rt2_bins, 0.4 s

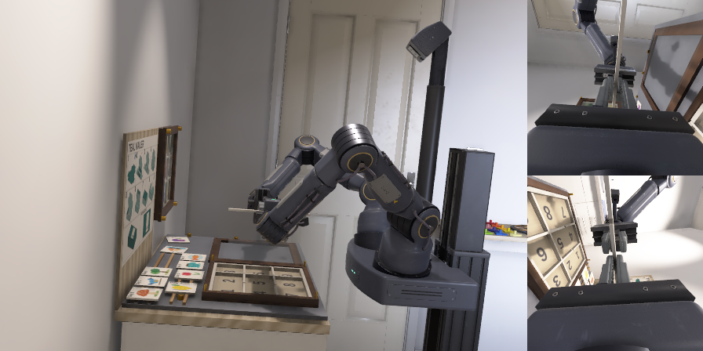R 465 16 1036, 0 100 0, 0 0 100, 5. L 440 34 1037, -1 -100 0, 0 0 -100, 18. Base. Camera 521 1636 1332, -3 -99 -11, -100 2 8

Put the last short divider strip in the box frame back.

0 128 128 128 128 128 128 244 128 129 128 128 128 128 226 128 128 128
